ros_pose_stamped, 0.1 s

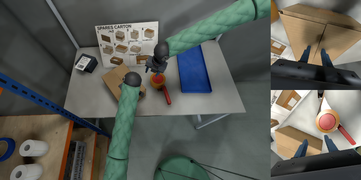R 768 -133 158, 17 13 -98, -77 -60 -21, 56. L 793 37 119, 43 2 -90, -5 100 0, 35. Base. Camera 414 157 845, 40 -19 -90, -52 -85 -6
right_pose: {position: {x: 0.7683, y: -0.1333, z: 0.1578}, orientation: {x: -0.893, y: 0.438, z: -0.048, w: 0.096}}
right_gripper: {position: 0.0561}
left_pose: {position: {x: 0.7930, y: 0.0365, z: 0.1191}, orientation: {x: -0.026, y: 0.975, z: 0.006, w: 0.218}}
left_gripper: {position: 0.0353}
base: {forward: 0.0000, left: 0.0000, turn_left: 0.000}

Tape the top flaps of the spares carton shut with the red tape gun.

right_pose: {position: {x: 0.7399, y: -0.1415, z: 0.1502}, orientation: {x: -0.909, y: 0.399, z: -0.102, w: 0.065}}
left_pose: {position: {x: 0.7934, y: 0.0366, z: 0.1108}, orientation: {x: -0.026, y: 0.976, z: 0.005, w: 0.216}}
left_gripper: {position: 0.0355}
